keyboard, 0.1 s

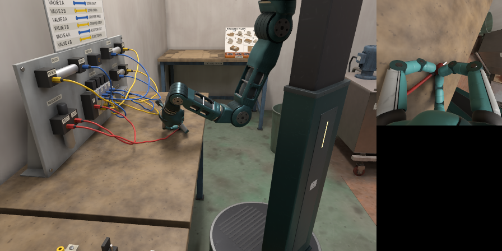R -40 481 1036, 29 75 60, 94 -33 -4, 10, tips 0 -17 135, 6 4 130, -14 8 134. Base. Camera 1290, -1 42 91, 100 2 0

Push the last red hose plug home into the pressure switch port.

> x10
